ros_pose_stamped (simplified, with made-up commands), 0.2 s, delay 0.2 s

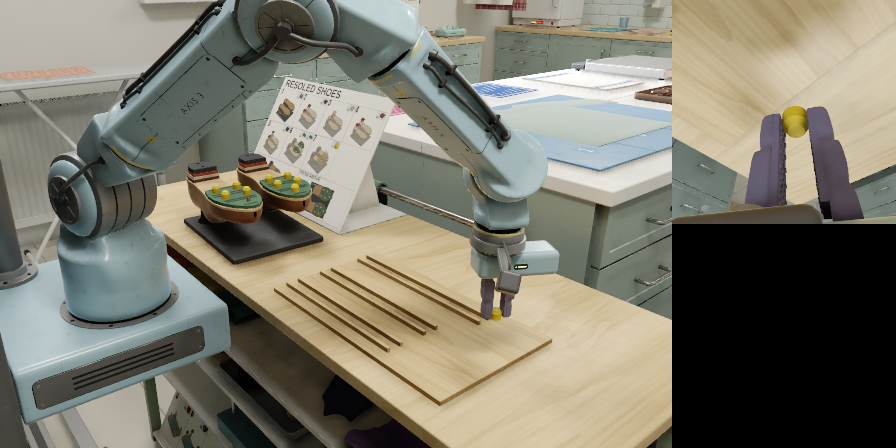R 433 -381 847, 0 0 -100, 87 -49 0, 14. Base. Camera -160 -842 1258, 55 75 -37, 80 -59 -1
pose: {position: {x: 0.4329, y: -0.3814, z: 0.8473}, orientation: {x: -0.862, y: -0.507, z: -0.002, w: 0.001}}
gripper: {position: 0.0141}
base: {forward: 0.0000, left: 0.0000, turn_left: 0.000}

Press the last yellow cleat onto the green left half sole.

pose: {position: {x: 0.4160, y: -0.2876, z: 0.8756}, orientation: {x: -0.862, y: -0.507, z: -0.002, w: 0.002}}
gripper: {position: 0.0000}
base: {forward: 0.0000, left: 0.0001, turn_left: 0.000}
